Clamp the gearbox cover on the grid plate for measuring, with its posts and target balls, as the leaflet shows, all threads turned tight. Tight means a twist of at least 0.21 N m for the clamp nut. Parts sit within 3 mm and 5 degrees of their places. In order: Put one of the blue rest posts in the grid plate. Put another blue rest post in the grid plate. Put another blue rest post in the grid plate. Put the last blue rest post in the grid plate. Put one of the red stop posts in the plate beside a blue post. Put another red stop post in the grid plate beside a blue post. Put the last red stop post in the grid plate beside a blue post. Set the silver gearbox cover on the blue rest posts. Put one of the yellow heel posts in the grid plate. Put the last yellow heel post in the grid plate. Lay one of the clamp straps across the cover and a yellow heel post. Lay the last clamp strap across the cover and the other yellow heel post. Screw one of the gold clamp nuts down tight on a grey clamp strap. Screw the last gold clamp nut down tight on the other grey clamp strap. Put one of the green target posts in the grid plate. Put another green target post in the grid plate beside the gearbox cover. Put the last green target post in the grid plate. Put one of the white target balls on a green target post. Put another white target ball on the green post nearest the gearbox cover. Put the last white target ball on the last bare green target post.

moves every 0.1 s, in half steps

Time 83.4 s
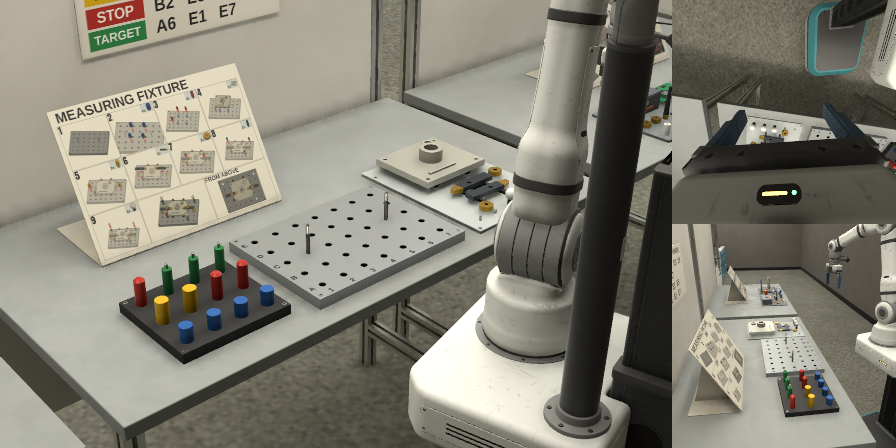C528 R629667659501600500443501418110e587578582

R500500500500500500460
R486502496500500500460
R463506489500502500460
R437510483500504500460
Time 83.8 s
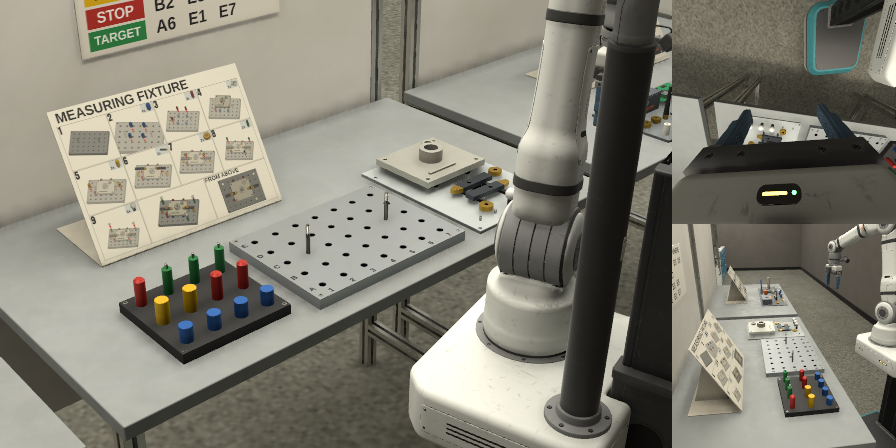C528 R624668658501600500443501418089e585578580

R421512477500504500460
R405516474500504500460
R393518470500504500463
R386520474500504500500
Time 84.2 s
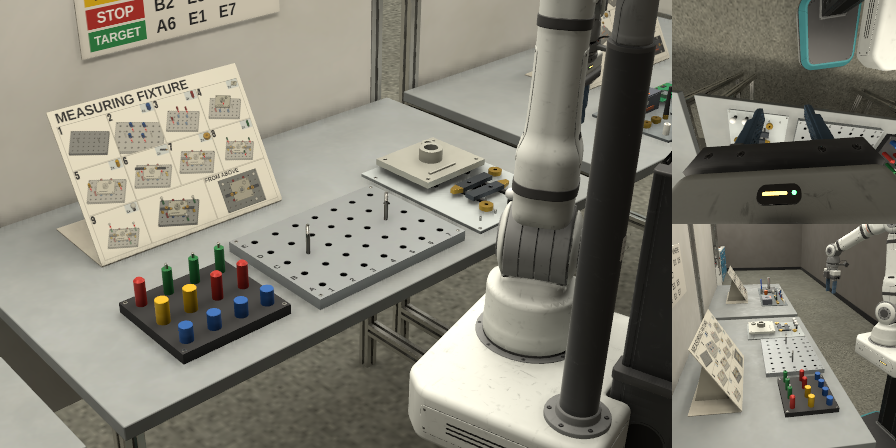C528 R604672652501600500440501420053e580576572

R386520485499504503500
R386520498499506503500
R384520504501506502500
R381520503501506502500
